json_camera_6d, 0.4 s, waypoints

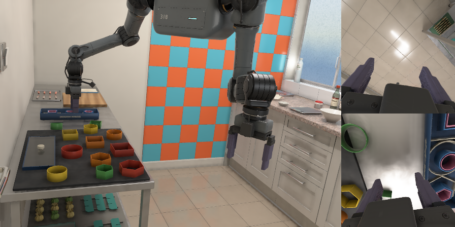R -497 -25 1618, -9 96 25, -40 -27 87, 67. L 218 129 890, -9 96 26, -79 -23 57, 94. Base. Camera 524, 9 -96 -26
{"right": {"position": [-0.497, -0.025, 1.618], "rotation": [-0.910, 0.018, -0.415, -0.404, -0.267, 0.875], "gripper": 0.067}, "left": {"position": [0.218, 0.129, 0.890], "rotation": [-0.607, 0.153, -0.780, -0.790, -0.227, 0.570], "gripper": 0.094}, "base": [0.000, 0.000, 0.000]}

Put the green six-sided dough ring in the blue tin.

{"right": {"position": [-0.427, 0.013, 1.474], "rotation": [-0.863, 0.048, -0.503, -0.496, -0.264, 0.827], "gripper": 0.067}, "left": {"position": [0.218, 0.129, 0.889], "rotation": [-0.607, 0.153, -0.780, -0.790, -0.227, 0.570], "gripper": 0.094}, "base": [0.000, 0.000, 0.000]}
